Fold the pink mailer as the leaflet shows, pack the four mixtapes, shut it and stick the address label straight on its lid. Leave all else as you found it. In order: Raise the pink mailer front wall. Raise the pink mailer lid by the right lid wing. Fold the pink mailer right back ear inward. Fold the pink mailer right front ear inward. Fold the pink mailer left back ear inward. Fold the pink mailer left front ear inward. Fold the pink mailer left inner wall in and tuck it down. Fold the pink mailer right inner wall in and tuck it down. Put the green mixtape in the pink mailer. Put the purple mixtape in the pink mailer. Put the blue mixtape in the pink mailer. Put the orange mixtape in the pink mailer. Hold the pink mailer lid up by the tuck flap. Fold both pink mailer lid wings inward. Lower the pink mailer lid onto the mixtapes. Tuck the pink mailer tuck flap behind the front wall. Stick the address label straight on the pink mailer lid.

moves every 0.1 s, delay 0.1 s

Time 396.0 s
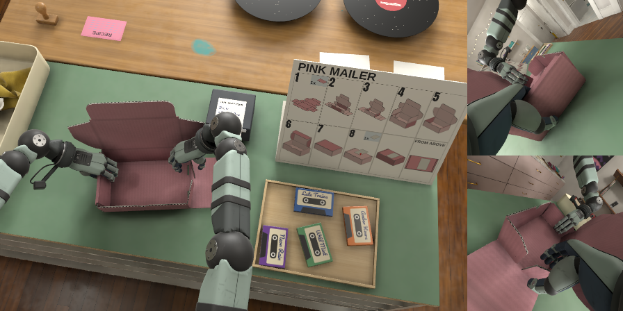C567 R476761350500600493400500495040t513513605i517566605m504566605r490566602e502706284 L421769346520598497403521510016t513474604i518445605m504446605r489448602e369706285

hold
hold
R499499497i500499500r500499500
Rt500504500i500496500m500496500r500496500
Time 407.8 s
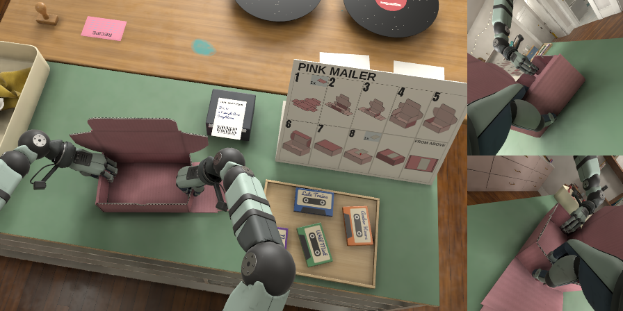C567 R478766335500600493401501516001t514529605i517542605m503542604r488540603e519686274 L421769346520598496403520511006t513468604i518449604m503451604r489451601e370707285

Rt500499500i500506501m500503500r500503500
Rt500495499i500510499m500508500r500507500
Rt499491499i500517498m500511500r500514501
Rt499489500i500515498m500513501r500515500
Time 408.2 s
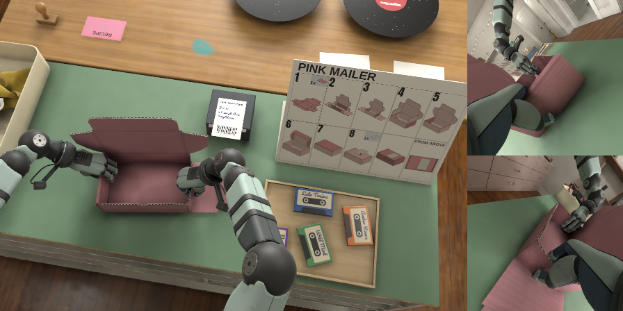C567 R478766335500600493401501516012t514525604i517550605m503549604r488548603e519686274 L421769346520598497403520511006t513468604i518449604m503450604r489451602e369706285

Rt499489500i500513500m500513501r501514499 Lt502491497i499503500
Rt500490500i500510501m500512500r501512499
Rt500494500m500508500
Rt500498500
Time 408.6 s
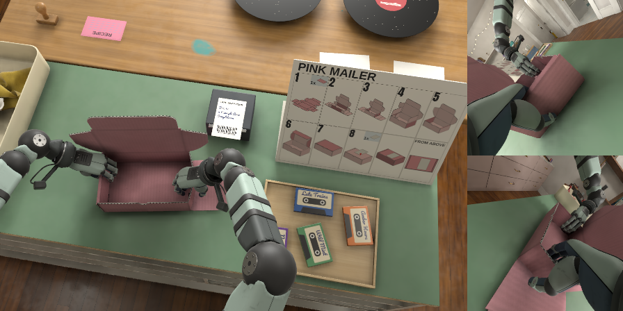C567 R478766335500600493401501516039t513513604i517565605m503564605r489564602e519686274 L421769346520598497403520511006t513468604i518449605m503451604r489451601e369706285

Rr500502500 Lt501490497i500505499
hold
hold
hold
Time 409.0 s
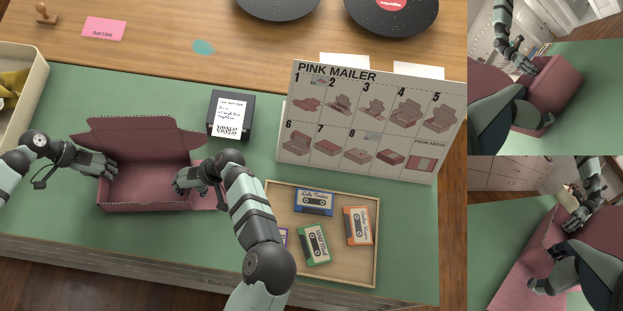C567 R478766335500600493401501516040t513513604i517566605m503565605r489566602e519686274 L421769346520598497403520510005t513468604i518449606m503451604r489451601e369706285

R499489497501499500500
R498478495503498500500
R497468495505497500500
R494464495505496500500
